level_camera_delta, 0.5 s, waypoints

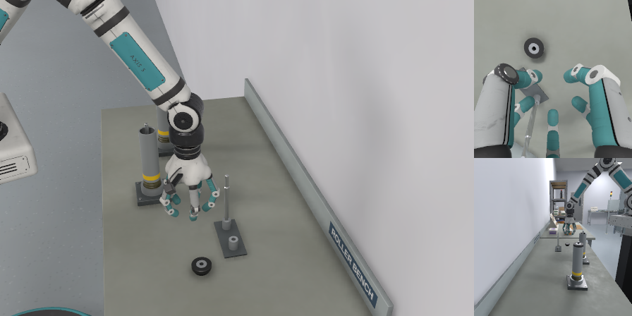R -102 725 904, -1 100 0, -31 -1 95, 60, tips 0 -38 146, 36 -12 146, 23 31 147, -22 31 147, -36 -12 147. Base. Camera 883, 1 54 84, 100 -2 0

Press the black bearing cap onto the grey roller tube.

R531593442499500499499i501499500m500501499r500500499l500500500 B500500500
